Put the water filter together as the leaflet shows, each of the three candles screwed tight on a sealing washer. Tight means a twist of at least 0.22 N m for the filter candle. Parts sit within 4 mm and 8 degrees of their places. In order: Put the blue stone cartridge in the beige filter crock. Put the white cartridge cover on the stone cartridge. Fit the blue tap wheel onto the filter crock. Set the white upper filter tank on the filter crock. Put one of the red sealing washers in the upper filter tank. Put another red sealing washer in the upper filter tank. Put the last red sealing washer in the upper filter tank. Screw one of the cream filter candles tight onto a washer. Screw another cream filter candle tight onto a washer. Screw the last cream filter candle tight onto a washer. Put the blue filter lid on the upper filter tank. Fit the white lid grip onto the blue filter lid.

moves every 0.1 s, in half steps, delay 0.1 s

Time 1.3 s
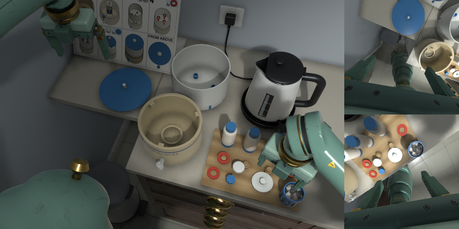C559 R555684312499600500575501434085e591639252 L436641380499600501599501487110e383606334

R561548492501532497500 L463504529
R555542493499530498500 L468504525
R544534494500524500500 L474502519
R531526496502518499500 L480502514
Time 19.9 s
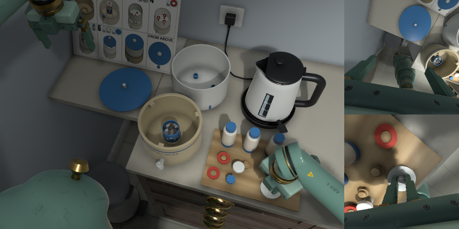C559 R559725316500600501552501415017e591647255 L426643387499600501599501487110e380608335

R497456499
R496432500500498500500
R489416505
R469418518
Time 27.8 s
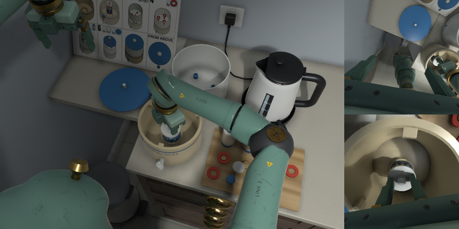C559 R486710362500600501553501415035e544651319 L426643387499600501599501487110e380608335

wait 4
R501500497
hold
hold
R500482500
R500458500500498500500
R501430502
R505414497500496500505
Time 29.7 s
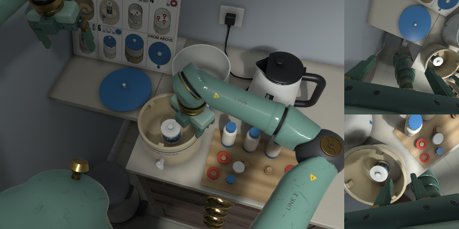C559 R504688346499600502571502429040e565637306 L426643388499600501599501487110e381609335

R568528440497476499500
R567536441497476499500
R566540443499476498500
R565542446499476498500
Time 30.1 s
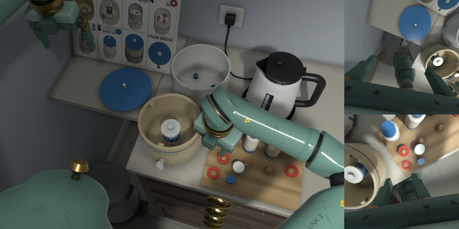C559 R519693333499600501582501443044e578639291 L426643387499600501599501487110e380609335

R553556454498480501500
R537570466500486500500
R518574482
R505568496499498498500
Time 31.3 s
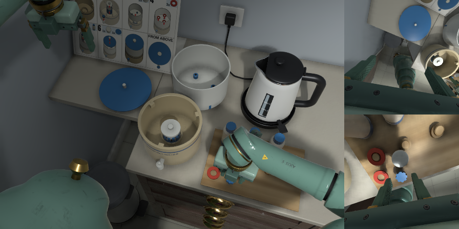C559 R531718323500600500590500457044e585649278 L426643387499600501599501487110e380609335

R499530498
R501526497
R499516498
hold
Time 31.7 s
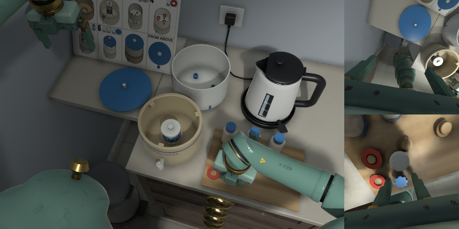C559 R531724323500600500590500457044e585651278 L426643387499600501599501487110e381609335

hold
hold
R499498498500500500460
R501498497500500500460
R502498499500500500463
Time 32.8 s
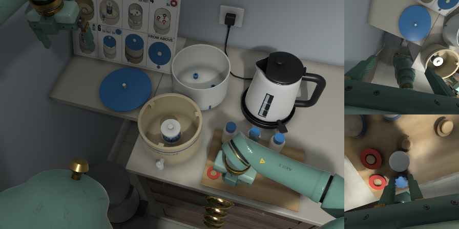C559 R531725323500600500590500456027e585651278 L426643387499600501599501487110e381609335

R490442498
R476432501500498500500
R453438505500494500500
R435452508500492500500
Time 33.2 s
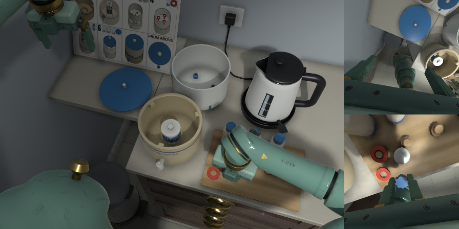C559 R528713323500600501590501457027e585647279 L426643387499600501599502487110e381609335

R426462508498492501500
R423466507498492501500
R422468505500494500500
R421470507500494500500
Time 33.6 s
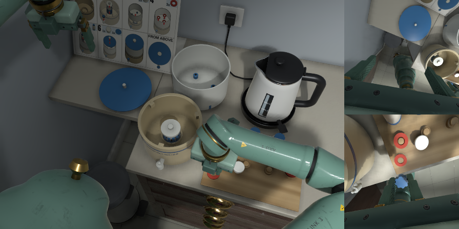C559 R513704325500600500593500462027e578644292 L426643388499600501599502487110e381609335

R420478515501494502500
R418486520501494502500
R418492524501494502500
R418496527500494500500
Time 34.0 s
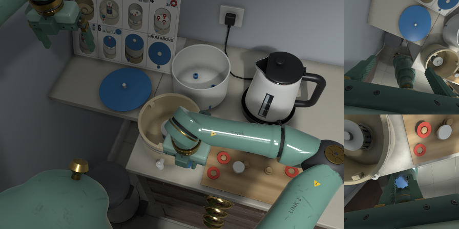C559 R496700328500600500594500466027e565642306 L426643387499600501599502487110e381608335

R425502524
R436508520501496502500
R461516512
R486522503
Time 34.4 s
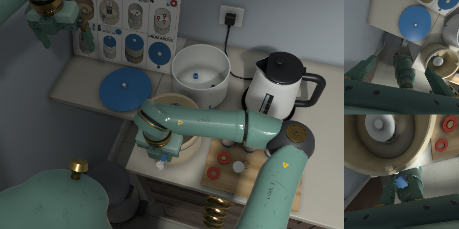C559 R480700333500600500595500470027e550642317 L426643388499600501599501487110e381608335

R497516499
hold
hold
hold
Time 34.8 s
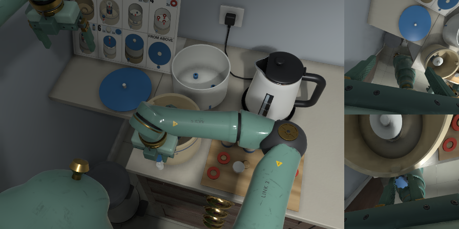C559 R478703334499600500595501470027e548645318 L426643387499600501599502487110e381609335

R502504499
R502508499e499512498
R500514500
R500518500
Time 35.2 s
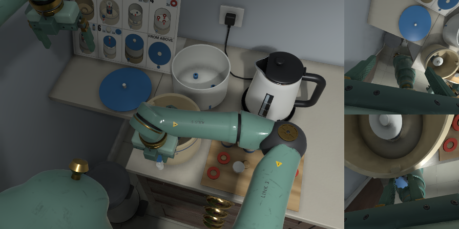C559 R478704334499600500595501470027e549646317 L426643387499600501599502487110e380608335

R502520499
R502516499
R500512500
R500508500
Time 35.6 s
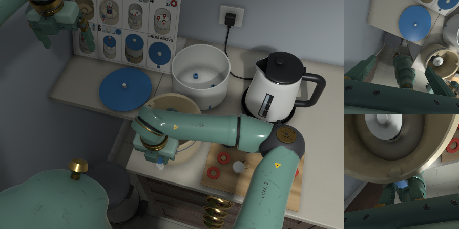C559 R478708334499600500595501470027e549648317 L426643388499600501599502487110e380608335

hold
hold
R499500498
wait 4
R497500499500498500500
hold
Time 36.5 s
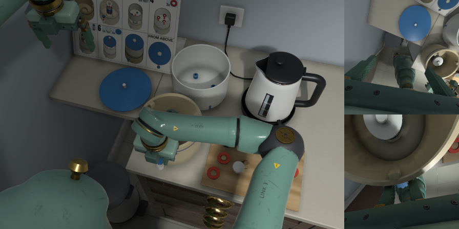C559 R478709334499600500595501470027e549649317 L426643387499600501599501487110e380608335

R496500497
hold
R499500498
hold
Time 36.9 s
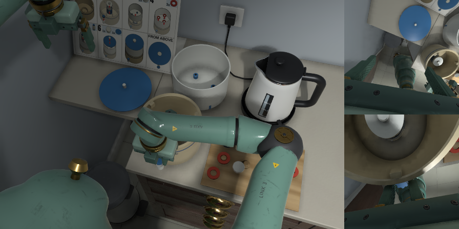C559 R478710334499600500596501471027e548649317 L426643387499600501599501487110e380608335

hold
R500500500
R500502500
hold
R499502498
R497504499
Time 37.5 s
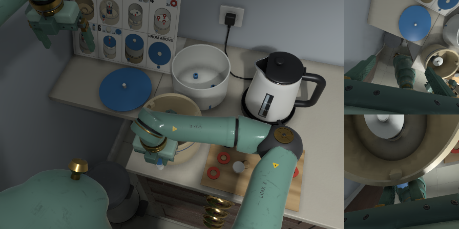C559 R478710334499600500596501471027e548649317 L426643387499600501599501487110e380608335

R497504499
R499504498
R499504498
R500504500
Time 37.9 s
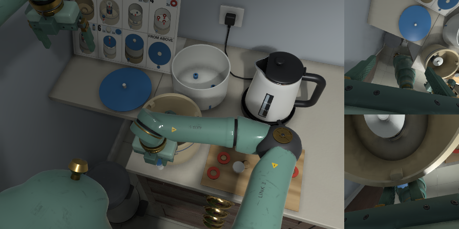C559 R477711334499600500596501471027e548650317 L426643387499600501599501487110e380608335

R500502500
R500504500
hold
R499502498
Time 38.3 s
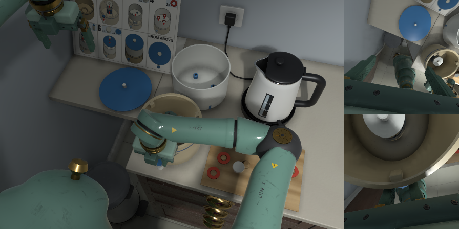C559 R477712334499600500596501471027e548650317 L426643387499600501599501487110e380608335

R499504498
R499504498
R499504498
R500504500
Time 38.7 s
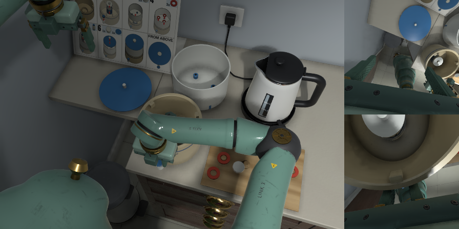C559 R477713334499600500596501471027e548651317 L426643387499600501599501487110e380608335

R500504500
R500504500
R500506500
R500508500
R499510498
R500512500
R500500500
hold
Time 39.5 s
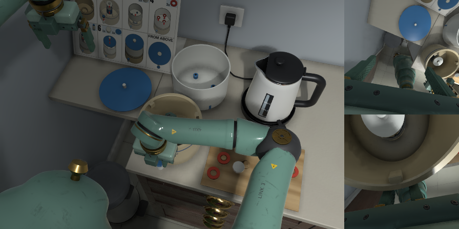C559 R477713334499600500596501471027e547651317 L426643387499600501599502487110e380608335

hold
hold
hold
hold
R499500498500500500517
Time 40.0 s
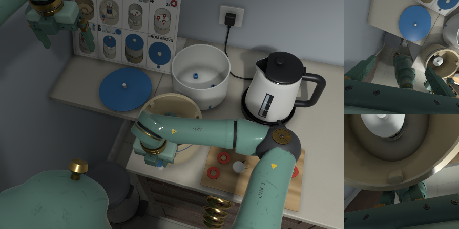C559 R477713334499600500596501471027e548651317 L426643387499600501599501487110e380608335

hold
hold
hold
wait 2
R500480500
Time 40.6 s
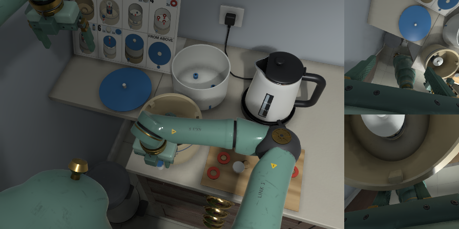C559 R477713334499600500596501471044e547651317 L426643387499600501599501487110e380608335

R498458501
R499434498502502499500
R501416497502506499500
R504410505500508500500
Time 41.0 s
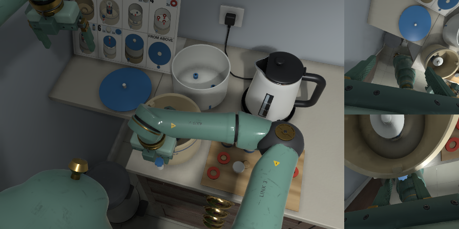C559 R477703334500600501595501470044e548646318 L426643388499600501599501487110e380608335

R509416513500512500503
R523436533500522500500
R535458549500532500495e515482490
R543476557500536500500
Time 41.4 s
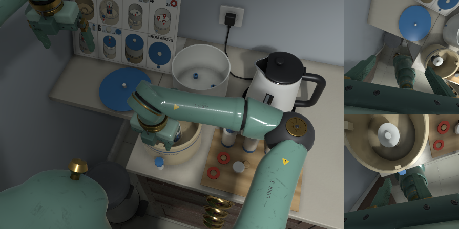C559 R481687339500600501591501458047e549635317 L426643387499600501599501487110e380608335

R543486557500536500492
R542488559500536500500
R543488561500536500500
R544488558502534499500
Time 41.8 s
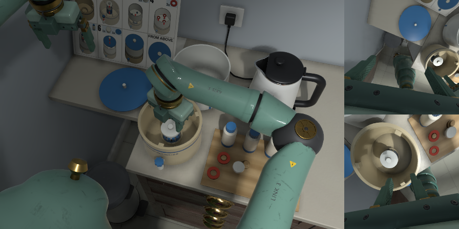C559 R490684352499600500576501435039e552633315 L426643387499600501599502487110e380608335

R546486558502534499500
R548488561502536499500
R547492564502536499503
R549498567501536497500
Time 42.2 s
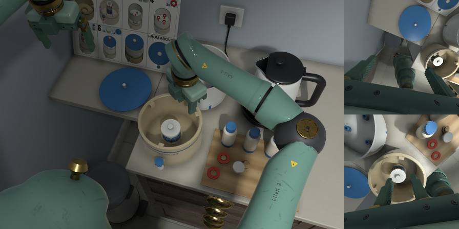C559 R500681365500600501556501417039e552632315 L426643387499600501599502487110e380608335

R551502568499536498494e481508511
R555508571502534499500
R553516572502532499500
R543526557502526499500
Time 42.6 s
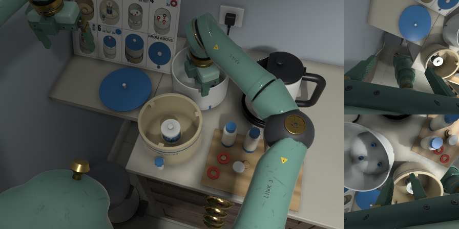C559 R512682380500600500532500405036e548633317 L426643388499600501599501487110e381609335

R528538535502518499500
R513540518502510499500
R504534507
R499520503
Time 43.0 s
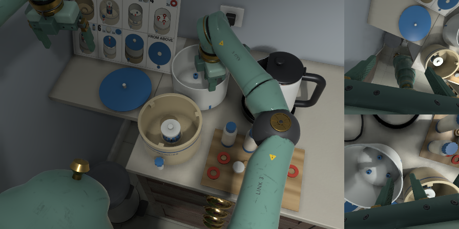C559 R517690387500600500521500402036e543636320 L426643388499600501599501487110e381609335

hold
hold
hold
R499512498
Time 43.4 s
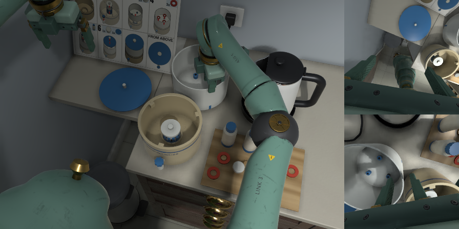C559 R517691387500600501521500402036e543638320 L426643387499600501599501487110e381609335

R499524498
R501536497
R501544497
R498550496
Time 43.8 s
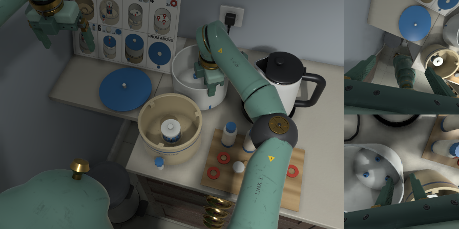C559 R517698387500600500521500402036e543640320 L426643388499600501599501487110e381609335

R496550497
R496546497
R499540498
R499528498
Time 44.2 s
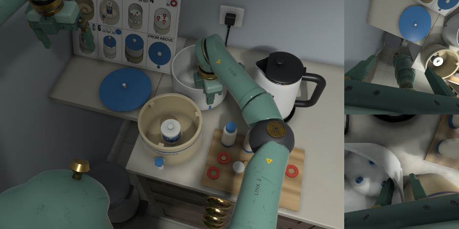C559 R517708387501600500521500402036e543646320 L426643388499600501599501487110e381609335

R497520499
hold
hold
hold
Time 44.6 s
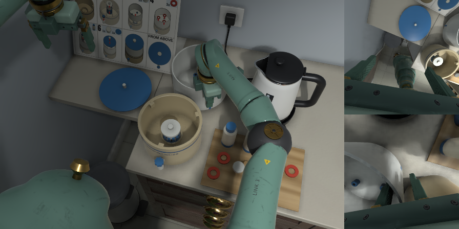C559 R516712387500600500521500402036e543649320 L426643388499600501599501487110e381609335

hold
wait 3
R501498497500500500478
hold
hold
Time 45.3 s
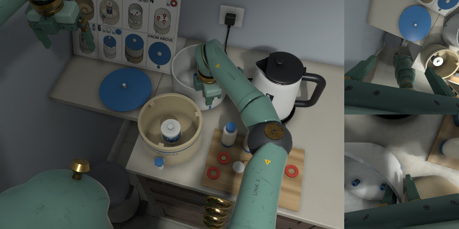C559 R516712387500600501521500402014e543649320 L426643388499600501599501487110e381609335

hold
hold
hold
R500498500500500500486
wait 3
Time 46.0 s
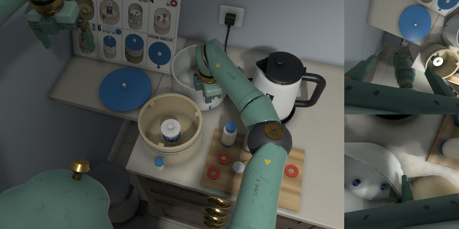C559 R516712387500600500521500402004e543649320 L426643387499600501599501487110e381609335

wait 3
R499494498
R499492498
R500488500
R500486500
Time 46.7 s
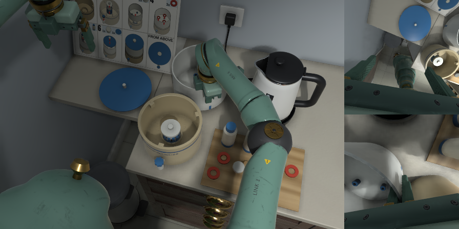C559 R516711387500600500521500402004e543649320 L426643388499600501599501487110e381609335

R500486500
R500488500504500500500
R500490500
hold
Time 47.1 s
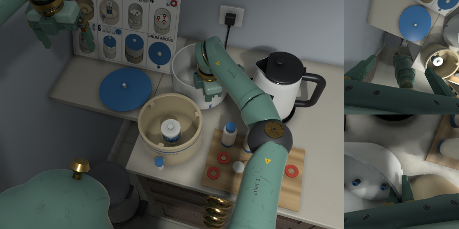C559 R516709387501600500521500402004e543647320 L426643388499600501599501487110e381609335

hold
hold
R499482498
R499466498
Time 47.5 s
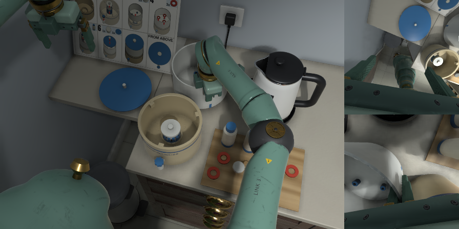C559 R516709387501600500521500402004e543647320 L426643388499600501599501487110e381609335

R500446500503500501500
R499432498
R499428498
R499430498
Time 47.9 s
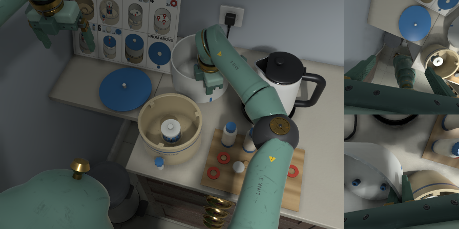C559 R516697387500600501521501402004e544641320 L426643388499600501599501487110e381609335

R500430500
R500430500
R499430498
R496434493
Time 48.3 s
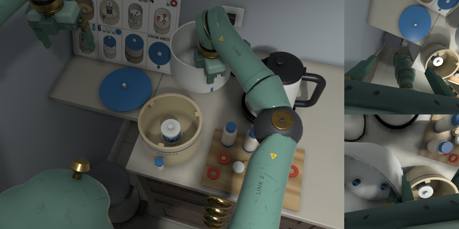C559 R517683387500600501521500402004e543633320 L426643388499600501599502487110e381609335

R486444480503506501500e505478493
R473458467503514501500 Le500500500
R463476456503516501500e522494489
R457496450500518500500 Le503506501
